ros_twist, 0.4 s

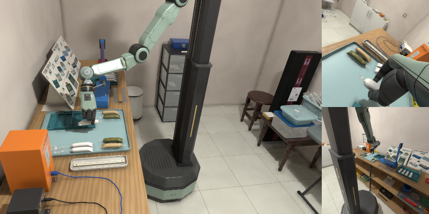R 576 362 80, 0 0 -100, -9 100 0, 8, tips 19 37 148, 21 75 150, 9 54 77, -13 51 68. Base. Camera 475 1508 836, -21 -84 -50, -98 18 9

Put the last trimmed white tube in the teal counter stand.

twist: {linear: {x: 0.000, y: 0.000, z: 0.066}, angular: {x: 0.00, y: 0.00, z: 0.00}}
gripper: {position: 0.000}
thumb: {thumb_x: 0.000, thumb_y: 0.000, thumb_z: 0.000}
index: {index_x: 0.000, index_y: 0.000, index_z: 0.000}
middle: {middle_x: 0.000, middle_y: 0.000, middle_z: 0.000}
ring: {ring_x: 0.000, ring_y: 0.000, ring_z: 0.000}
cmd_vel: {linear: {x: 0.000, y: 0.000}, angular: {z: 0.000}}
